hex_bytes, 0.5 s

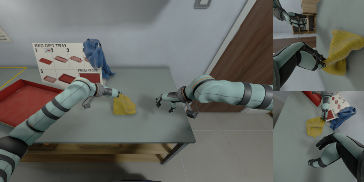R 132 414 279, 0 100 0, -82 -1 58, 44, tips 12 11 105, 18 68 105, 4 67 106. L -108 434 385, 13 75 65, -99 5 14, 0, tips 13 -30 105, 22 -40 105, 4 -43 107. Base. Head 0 36. Camera 1314, 0 73 68, 100 0 0

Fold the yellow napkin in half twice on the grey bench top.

8038037FF8008008007458008008008008008008008008008E29E69748688147CCFFF800800800800800800800800800800800800800800
